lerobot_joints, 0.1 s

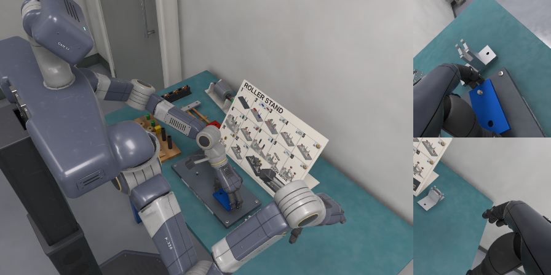R joints 89 62 -36 96 69 -104 -16, 363 -519 368, 0 0 -100, 100 0 0, 96, tips 15 -12 123, 21 106 124, 4 106 125, -13 107 122, -28 104 102. L joints -2 52 -84 65 71 -44 -29, 400 -178 58, 0 -1 -100, -2 100 -1, 84, tips 15 3 124, 24 -95 125, 6 -96 125, -11 -42 56, -22 -42 51. Torso joints 734. Base. Camera -109 -733 1130, 42 56 -71, 79 -61 0
{"right_j1.pos": 89.4, "right_j2.pos": 62.4, "right_j3.pos": -36.3, "right_j4.pos": 96.0, "right_j5.pos": 68.6, "right_j6.pos": -104.5, "right_j7.pos": -16.4, "right_grip.pos": 100, "right_thumb_x.pos": 15.0, "right_thumb_y.pos": -12.0, "right_thumb_z.pos": 123.1, "right_index_x.pos": 21.1, "right_index_y.pos": 105.6, "right_index_z.pos": 124.2, "right_middle_x.pos": 4.0, "right_middle_y.pos": 106.2, "right_middle_z.pos": 125.3, "right_ring_x.pos": -12.5, "right_ring_y.pos": 106.7, "right_ring_z.pos": 121.6, "right_little_x.pos": -28.1, "right_little_y.pos": 104.4, "right_little_z.pos": 102.2, "left_j1.pos": -1.7, "left_j2.pos": 52.2, "left_j3.pos": -84.4, "left_j4.pos": 65.0, "left_j5.pos": 71.0, "left_j6.pos": -44.4, "left_j7.pos": -29.2, "left_grip.pos": 87, "left_thumb_x.pos": 14.9, "left_thumb_y.pos": 3.2, "left_thumb_z.pos": 124.2, "left_index_x.pos": 24.3, "left_index_y.pos": -95.2, "left_index_z.pos": 125.4, "left_middle_x.pos": 5.8, "left_middle_y.pos": -96.0, "left_middle_z.pos": 125.3, "left_ring_x.pos": -10.6, "left_ring_y.pos": -42.4, "left_ring_z.pos": 56.1, "left_little_x.pos": -22.1, "left_little_y.pos": -41.9, "left_little_z.pos": 50.9, "t1.pos": 734.2, "forward.pos": 0.0, "left.pos": 0.0, "turn_left.pos": 0.0}

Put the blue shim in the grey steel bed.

{"right_j1.pos": 89.4, "right_j2.pos": 62.4, "right_j3.pos": -36.3, "right_j4.pos": 96.1, "right_j5.pos": 68.6, "right_j6.pos": -104.5, "right_j7.pos": -16.4, "right_grip.pos": 100, "right_thumb_x.pos": 14.9, "right_thumb_y.pos": -11.9, "right_thumb_z.pos": 123.1, "right_index_x.pos": 21.1, "right_index_y.pos": 105.6, "right_index_z.pos": 124.3, "right_middle_x.pos": 3.9, "right_middle_y.pos": 106.2, "right_middle_z.pos": 125.3, "right_ring_x.pos": -12.6, "right_ring_y.pos": 106.7, "right_ring_z.pos": 121.6, "right_little_x.pos": -28.2, "right_little_y.pos": 104.3, "right_little_z.pos": 102.2, "left_j1.pos": -2.2, "left_j2.pos": 51.1, "left_j3.pos": -84.3, "left_j4.pos": 63.5, "left_j5.pos": 71.0, "left_j6.pos": -43.3, "left_j7.pos": -30.5, "left_grip.pos": 72, "left_thumb_x.pos": 15.9, "left_thumb_y.pos": -16.9, "left_thumb_z.pos": 125.2, "left_index_x.pos": 23.7, "left_index_y.pos": -83.3, "left_index_z.pos": 126.3, "left_middle_x.pos": 5.5, "left_middle_y.pos": -87.1, "left_middle_z.pos": 125.3, "left_ring_x.pos": -10.3, "left_ring_y.pos": -42.3, "left_ring_z.pos": 56.1, "left_little_x.pos": -21.5, "left_little_y.pos": -41.5, "left_little_z.pos": 51.2, "t1.pos": 734.2, "forward.pos": -0.1, "left.pos": 0.2, "turn_left.pos": 0.0}
